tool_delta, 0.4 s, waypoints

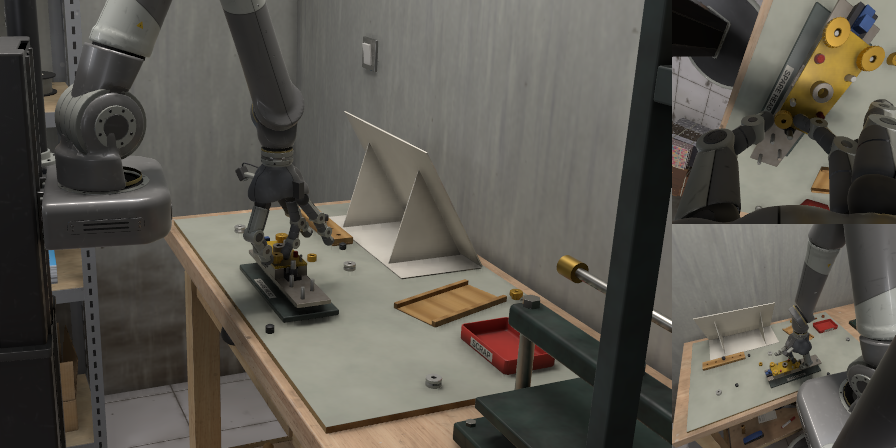R -97 602 1620, 0 100 1, 67 -1 74, 26, tips 0 -26 176, 30 114 166, 0 23 178, -30 113 166. Base. Camera 707, 1 32 95, 100 -3 0

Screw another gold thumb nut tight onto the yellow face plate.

R500500500500500486501t500499500i500505496m500500500r500510493 B500500500
